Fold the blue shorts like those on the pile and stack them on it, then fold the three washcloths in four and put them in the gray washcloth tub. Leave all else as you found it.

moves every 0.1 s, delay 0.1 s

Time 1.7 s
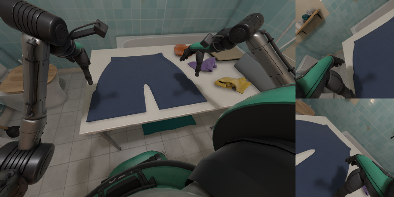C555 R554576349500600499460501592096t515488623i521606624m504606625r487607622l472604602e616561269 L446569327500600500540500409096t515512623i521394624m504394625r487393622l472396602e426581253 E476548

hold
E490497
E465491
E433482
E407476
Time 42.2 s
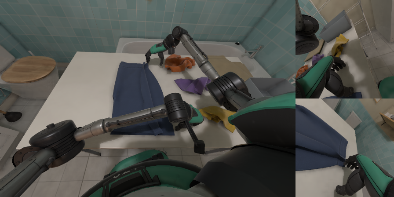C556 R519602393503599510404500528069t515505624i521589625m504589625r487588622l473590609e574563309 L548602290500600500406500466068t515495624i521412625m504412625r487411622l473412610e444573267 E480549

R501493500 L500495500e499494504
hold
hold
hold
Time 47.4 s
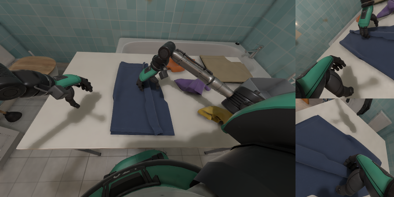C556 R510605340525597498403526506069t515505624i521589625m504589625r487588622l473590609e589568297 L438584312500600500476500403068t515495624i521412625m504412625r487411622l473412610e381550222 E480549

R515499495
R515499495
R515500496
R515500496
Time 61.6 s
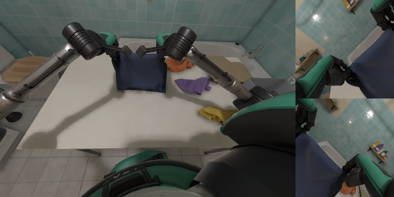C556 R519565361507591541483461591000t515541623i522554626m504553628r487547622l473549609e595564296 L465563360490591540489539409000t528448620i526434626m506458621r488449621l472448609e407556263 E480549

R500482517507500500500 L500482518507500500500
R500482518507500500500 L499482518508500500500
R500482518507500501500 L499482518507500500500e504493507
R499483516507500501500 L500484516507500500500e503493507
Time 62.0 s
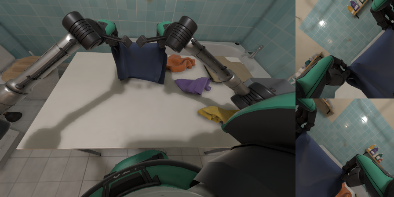C556 R519557369507587549483452586000t515541623i522554626m504553628r487547622l473549609e593563298 L464556368490587549489548413000t528448619i526434626m506458621r488449621l472448609e409554266 E480549

R499487512505500500500 L500487513506500500500
R500492508504500500500 L500492508
R500496504
Ri497473486 L500498500
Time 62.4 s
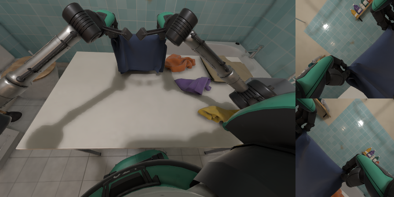C556 R519553373507584554484448584000t514541623i522554626m504553628r487547622l473549609e592562299 L465552372490584553488552415000t528448619i526434626m506458621r488449621l472448609e410552267 E480549

R500499499 L500499499501500500500
hold
hold
hold
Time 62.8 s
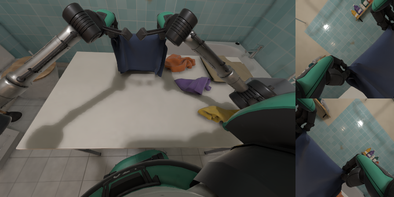C556 R519553374507584554484447583000t514541623i521554626m504553628r487547622l473549609e592562300 L465551372490584554488553416000t528448619i526434626m506458621r488449621l472448609e410552268 E480549

R500498499 L500498500
R500492499e495500497 L500492499e508503498
R501482498e490497494 L501482499501500500500e515501496
R501474498e488493492 L501474498e517494495
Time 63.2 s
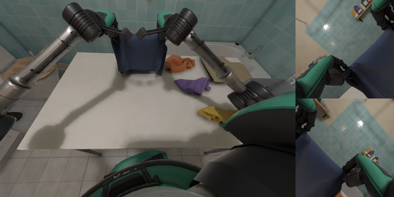C556 R519550374506584554483447583000t514541623i521554626m504553628r487547622l473549609e590563299 L464549372490584554488553416000t528448619i526434626m506458621r488449621l472448609e413553267 E480549

R501473498501501500500e486491493 L500472498e517490495
R501475499e487489493 L500474499e516488496
R500479501500500500500e490488493 L499480500e513487495
R500487501e493487491 L500487501500499500500e510487494
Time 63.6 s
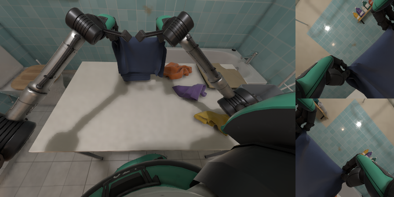C554 R515554375506584555483447583000t514541623i521554626m504553628r487547622l473549609e581572298 L461552373490583554489553416000t528448619i526434626m506458621r488449621l472448609e416562266 E480549

R500495501e497492492 L500495501e507492495
R500499500500500500500
hold
R499497500 L499497500
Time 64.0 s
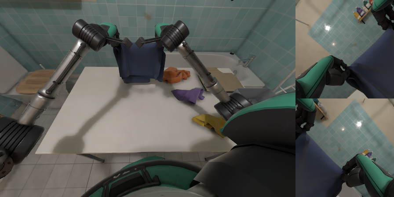C553 R516562376507584554484447584000t514541623i521554626m504553628r487547622l473549609e580580296 L461561375490584554488553416000t528448619i526434626m506458621r488449621l472448609e417569267 E480549

R499494500e498497500 L500494500e501496500
R500494499e499496498 L500493499e502495499
R501494498e499495498 L501493498e502496499
R501495498e499497499 L501496498e502497499
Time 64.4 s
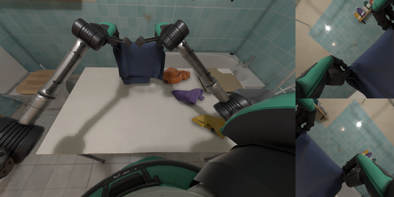C553 R516561376507584554484447584000t514541623i521554626m504553628r487547622l473549609e580579296 L461559375490584554488553416000t528448619i526434626m506458621r488449621l472448609e418569267 E480549

R500494500e498497499 L500495500e502497499
R500495500e498496499 L500495501e503496499
R500495500e498496498 L500495500e503496499
R500494499e498497499 L500494499e502497499
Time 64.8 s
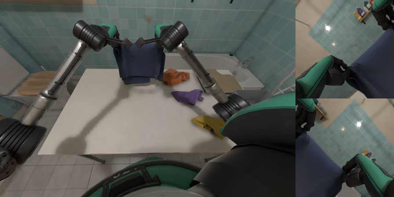C553 R517562376506584554483447583000t514541623i521554626m504553628r487547622l473549609e581581295 L462560374489584554490553416000t528448619i526434626m506458621r488449621l472448609e421570264 E480549

R500495499e498497499 L500494499e502497499
R500496499e498498499 L500495499e502498499
R500496500e498498499 Le501497499
R500497500 L500497499
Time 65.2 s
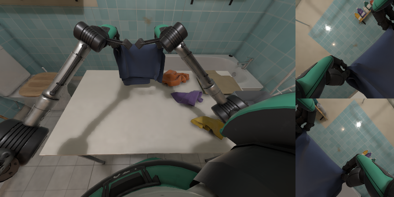C552 R512562380506584554483447583000t514541623i521554626m504553628r487547622l473549609e576581299 L458560378489584554489553416000t528448619i526434626m506458621r488449621l472448609e417570268 E480549

hold
hold
R500499499 L500499500
hold
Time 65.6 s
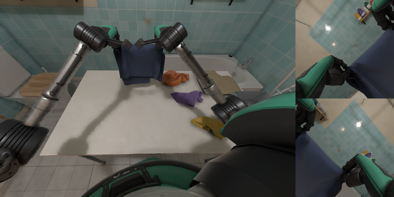C552 R512562380506584554483447583000t514541623i521554626m504553628r487547622l473549609e576581299 L458560378489584554489553416000t528448619i526434626m506458621r488449621l472448609e417570268 E480549

hold
hold
hold
hold
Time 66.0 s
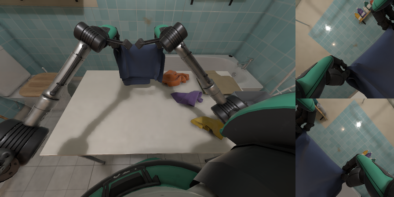C552 R512562380506584554483447583000t514541623i521554626m504553628r487547622l473549609e576581299 L458560378489584554489553416000t528448619i526434626m506458621r488449621l472448609e417570268 E480549

hold
hold
hold
hold
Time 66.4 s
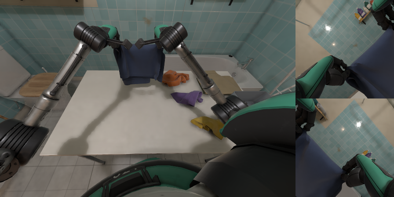C552 R512562380506584554483447583000t514541623i521554626m504553628r487547622l473549609e576581299 L458560378489584554489553416000t528448619i526434626m506458621r488449621l472448609e417570268 E480549

hold
hold
hold
hold
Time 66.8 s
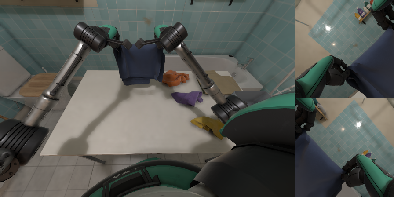C552 R512562380506584554483447583000t514541623i521554626m504553628r487547622l473549609e576581299 L458560378489584554489553416000t528448619i526434626m506458621r488449621l472448609e417570268 E480549

hold
hold
hold
hold
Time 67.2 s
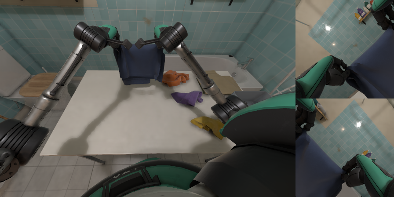C552 R512562380506584554483447583000t514541623i521554626m504553628r487547622l473549609e576581299 L458560378489584554489553416000t528448619i526434626m506458621r488449621l472448609e417570268 E480549

hold
R497498503500498500500 L496497500500499500500
R492496507501496500500 L492496500501497500500e495495500
R487494512502494500500 L488495500501494500500e491491500
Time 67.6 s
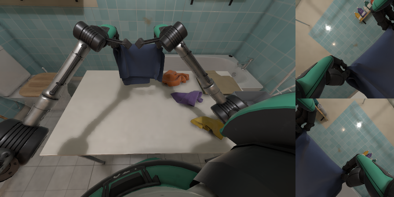C552 R511561381505584554482447583000t514541623i521554626m504553628r487547622l473549609e575581299 L457560378489584554490553416000t528448619i526434626m506458621r488449621l472448609e417570268 E480549

R483493515502493501500 L485494501502492500500e493492501
R482493516502492501500 L484494501502492500500e497496501
R482493516502491500500 L484493502502492501500
R482493516502491500500 L484493502502492501500
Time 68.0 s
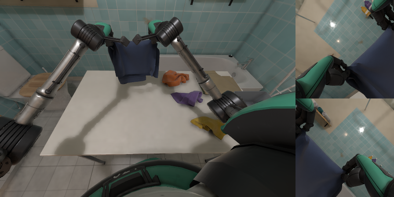C552 R504559388499582557473445579000t514541623i521554626m504553628r487547622l473549609e572579302 L450558379483582554499555416000t527448619i526434626m506458621r488449621l472448609e415568269 E480549

R482493516502492501500 L485493501501491501500
R481493516502492501500 L485493501501491501500
R481493516503491501500 L486493501502492500500
R481493516503491501500 L486494501502492500500
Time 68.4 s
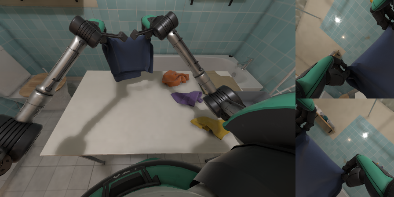C552 R496557395492581558464444574000t514541623i521554626m504553628r487547622l473549609e568576306 L443555380475581553509557418000t527448619i526434626m506458621r488449621l472448609e415567269 E480549

R481493516502492501500 L486494502502492501500
R481492515502492501500 L487493502502492501500
R480493515502491501500 L487493502502492501500
R481493515502492501500 L487493502502492501500
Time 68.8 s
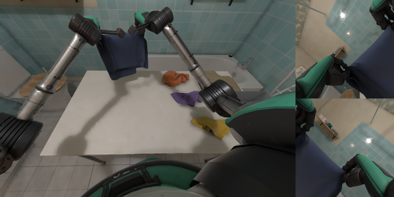C552 R486554403483580558455441567000t515541623i521554626m504553628r487547622l473549609e562572311 L436552381467579552519559422000t527448619i526434626m506458621r488449621l472448609e416565271 E480549

R481493514502492501500 L488494501502492501500
R484495512502493500500 L490495501501493500500
R489496508502495500500 L493495501501495500500
R495497504
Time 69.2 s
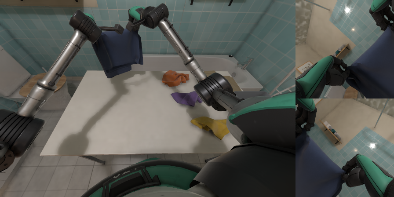C552 R479552408477578558449440562000t515541623i521554626m504553628r487547622l473549609e557568314 L432550381462578550527560425000t527448619i526434626m506457621r488449621l472448609e417564272 E480549

L500498499
hold
L500499499
hold
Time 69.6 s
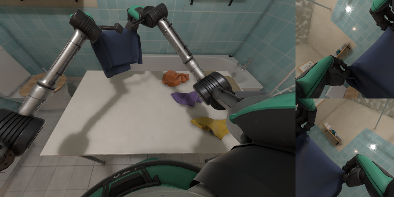C552 R479552409477578558449439561000t515541623i521554626m504553628r487547622l473549609e557568314 L431550381462578550527561425000t527448619i526434626m506457621r488449621l472448609e417564272 E480549

hold
hold
L500498499
hold
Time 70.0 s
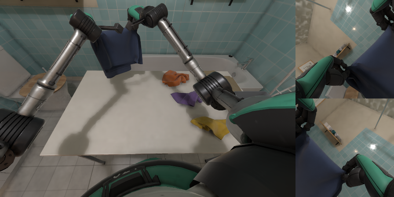C552 R479552409477578558449439561000t515541623i521554626m504553628r487547622l473549609e557568314 L431550381462578550527561425000t527448619i526434626m506457621r488449621l472448609e417564272 E480549

hold
hold
hold
B500499499
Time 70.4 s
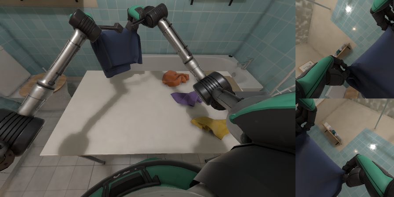C552 R479552409477578558449439561000t515541623i521554626m504553628r487547622l473549609e557568314 L431550381462578550527561425000t527448619i526434626m506457621r488449621l472448609e417564272 E480549

B499494496
Lt495473482 B499487490
B498479484
R505499501 B497472479
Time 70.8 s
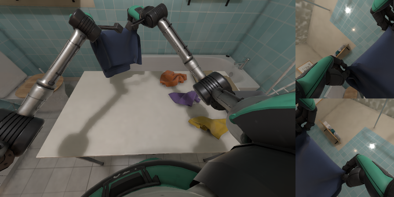C552 R485556407478578559450439562000t515541623i521554626m504553628r487547622l473549609e563572311 L437554380463578551526561425000t527448619i526434626m506457621r488449621l472448609e422568271 E480549

B495466475
B495461470
B494455466
B494451463
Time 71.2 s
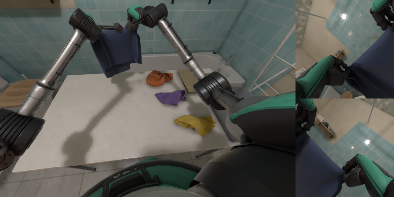C552 R489551409478578559450439562000t514541623i521554626m504553628r487547622l473549609e565566313 L441549383463578551525561425000t527448619i526434626m506458621r488449621l472448609e425563274 E480549

B493447460
B492445458
B492443457
B492443457
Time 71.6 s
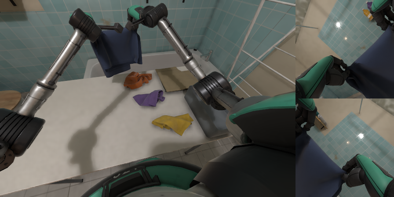C552 R486552412477578558450439561000t514541623i521554626m504553628r487547622l473549609e559567317 L438550385462578550526561425000t527448619i526434626m506458621r488449621l472448609e419564274 E480549

B492443457
B492445458
B493447460
B494451463
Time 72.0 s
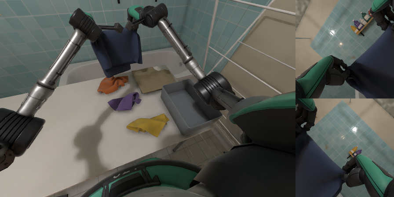C552 R491551409479578559451439563000t514541623i521554626m504553628r487547622l473549609e565567312 L443549383463578551524561424000t527448619i526434626m506458621r488449621l472448609e424563274 E480549

B494455466
B495460470
B496466475
B497473479
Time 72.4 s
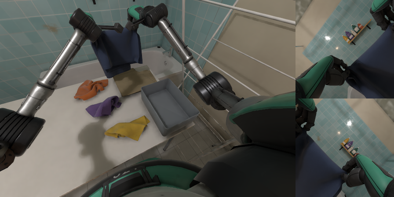C552 R489552410478578559451439562000t514541623i521554626m504553628r487547622l473549609e563568313 L440550384463578551525561425000t527448619i526434626m506458621r488449621l472448609e422564275 E480549

B498480484
B499487490
hold
hold
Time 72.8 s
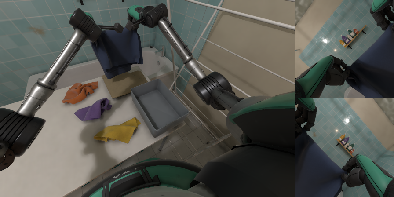C552 R482555411477578558449439561000t514541623i521554626m504553628r487547622l473549609e558570316 L434553384462578550526561425000t528448619i526434626m506458621r488449621l472448609e418566275 E480549

hold
hold
hold
hold
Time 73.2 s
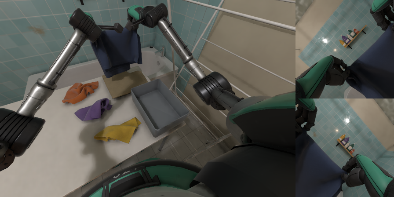C552 R483551409477578558449439561000t514541623i521554626m504553628r487547622l473549609e560567314 L435549382462578550527561425000t527448619i526434626m506458621r488449621l472448609e420563273 E480549

hold
hold
hold
L500499499
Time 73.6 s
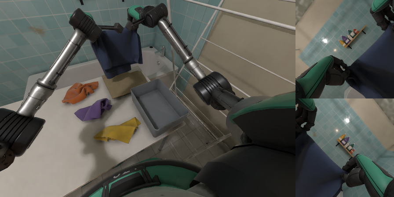C552 R481555411477578558449439561000t514541623i521554626m504553628r487547622l473549609e559570317 L433553384462578550527561425000t527448619i526434626m506458621r488449621l472448609e419566275 E480549

hold
hold
hold
hold
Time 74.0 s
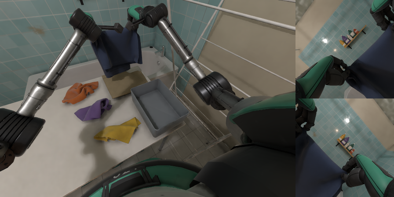C552 R481555411477578558449439561000t514541623i521554626m504553628r487547622l473549609e559570317 L434553384462578550527561425000t527448619i526434626m506458621r488449621l472448609e419567275 E480549

hold
hold
hold
hold
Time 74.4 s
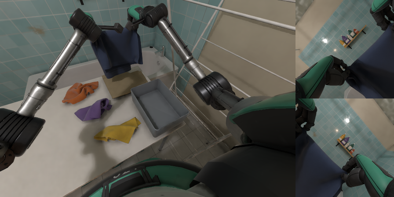C552 R481555411477578558449439561000t514541623i521554626m504553628r487547622l473549609e559570317 L434553384462578550527561425000t527448619i526434626m506458621r488449621l472448609e419567275 E480549

hold
hold
hold
hold
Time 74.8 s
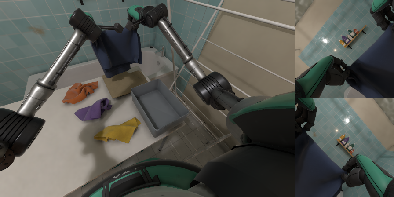C552 R481555411477578558449439561000t514541623i521554626m504553628r487547622l473549609e559570317 L433553384462578550527561425000t527448619i526434626m506458621r488449621l472448609e419567275 E480549

hold
hold
hold
hold
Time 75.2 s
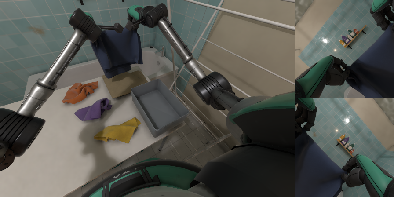C552 R481555411477578558449439561000t514541623i521554626m504553628r487547622l473549609e559570317 L434553384462578550527561425000t527448619i526434626m506458621r488449621l472448609e419567275 E480549

hold
hold
hold
hold
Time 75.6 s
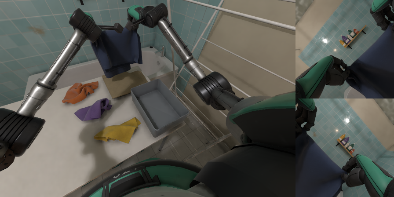C552 R481555411477578558449439561000t514541623i521554626m504553628r487547622l473549609e559570317 L434553384462578550527561425000t527448619i526434626m506458621r488449621l472448609e419567275 E480549

hold
hold
hold
hold
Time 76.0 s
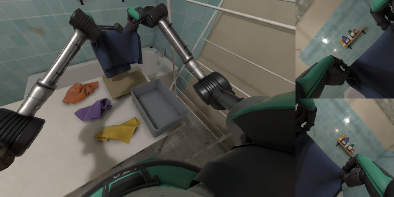C552 R481555411477578558449439561000t514541623i521554626m504553628r487547622l473549609e559570317 L434553384462578550527561425000t527448619i526434626m506458621r488449621l472448609e419567275 E480549

hold
R500499500 L500499500
R497499503501500501500 L497499503501500501500
R494500506502500501500 L495500507502500501500
R491500511504500502500 L491501511504500502500
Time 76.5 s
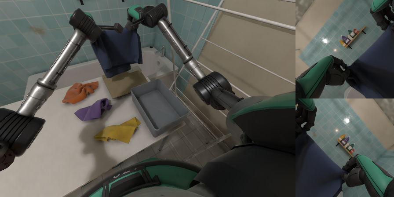C552 R481555412476578559449439561000t514541623i521554626m504553628r487547622l473549609e558570317 L433553385462577550526561426000t527448619i526434626m506458621r488449621l472448609e419566275 E480549

R489501515505500503500 L489502515505500503500
R488502516505500503500 L488502516505500503500
R488503516505500503500 L489503516505500502500
R488502515505500503500 L489503516505500503500
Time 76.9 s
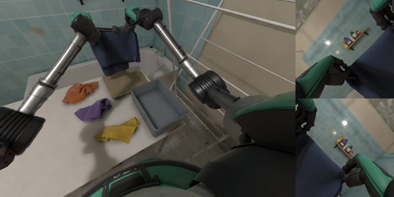C552 R476555419474572564452433556000t514542623i521554626m504553628r487547622l473549609e552569318 L428554392458572555524567430000t528447619i526434626m506458621r488449621l472448609e419565276 E480549

R488503515505501503500 L489504516505500503500
R489503515505501503500 L489504515505501503500
R489504515505500503500 L489504515505501503500
R489505515505500503500 L489504515505500503500
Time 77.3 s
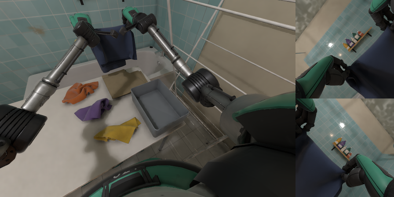C552 R471557425471568568455428552000t514542623i521554626m504553628r487547622l473549609e547568318 L424555398456568559521572434000t528447619i526434626m506458621r488449621l472448609e420565276 E480549

R489506515505500503500 L490506515505500502500
R490507515505500503500 L490508514505500502500
R490509515505500503500 L490509514505500503500
R489510514505500502500 L491509515505500503500
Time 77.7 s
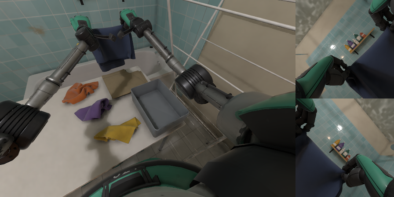C552 R466560432468561572457423547000t514542623i521554626m504553628r487547622l473549609e540564319 L419558405454562563519577439000t528447619i526434626m506458621r488449621l472448609e423563278 E480549

R489510513504500502500 L491509514505500502500
R491509511503500502500 L492508511505500502500i494527489
R495506508503501502500 L494506507
R498502503 L498502503
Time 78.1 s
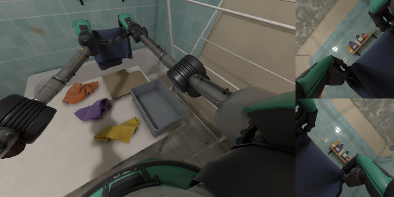C552 R462564438466556576460419542000t514542623i521554626m504553628r487547622l473549609e531556320 L415562411452556567516581444000t527447619i525434626m506458621r488449621l472448609e428560281 E480549

hold
hold
hold
hold
